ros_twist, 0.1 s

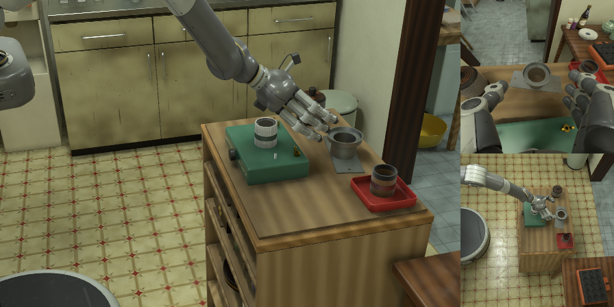R 813 -243 135, 77 -25 -59, -30 -95 0, 114, tips 0 -70 176, 30 68 178, 0 67 178, -30 67 178. Camera 64 -1343 803, 36 78 -51, 91 -42 0

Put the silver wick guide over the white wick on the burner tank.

twist: {linear: {x: 0.079, y: -0.029, z: -0.043}, angular: {x: -0.01, y: -0.02, z: -0.04}}
gripper: {position: 0.115}
thumb: {thumb_x: 0.000, thumb_y: 0.000, thumb_z: 0.000}
index: {index_x: 0.000, index_y: 0.000, index_z: 0.000}
middle: {middle_x: 0.000, middle_y: 0.000, middle_z: 0.000}
ring: {ring_x: 0.000, ring_y: 0.000, ring_z: 0.000}
